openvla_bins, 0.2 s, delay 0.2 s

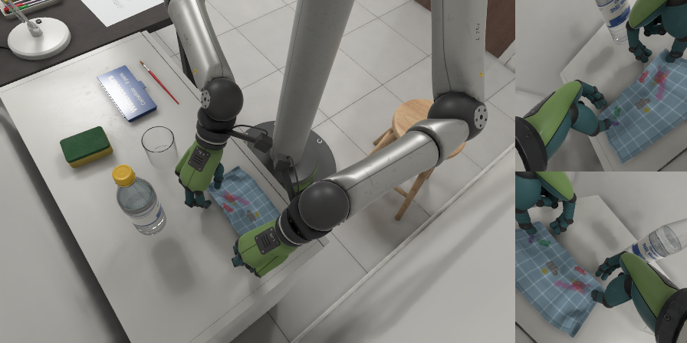R -101 45 722, 5 44 90, -58 74 -33, 28, tips 15 25 125, 24 68 125, 6 68 125, -10 40 66, -21 39 60. L 1 157 668, 2 40 92, 91 -38 14, 28, tips 15 -25 125, 24 -68 125, 6 -68 126, -10 -40 66, -22 -40 59. Camera 684, 6 -48 -87

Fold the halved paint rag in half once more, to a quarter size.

126 121 112 127 127 129 83 128 126 128 128 130 128 128 130 128 128 128 128 128 128 128 125 121 111 127 128 130 82 128 130 128 128 126 128 128 126 129 128 128 128 128 128 128
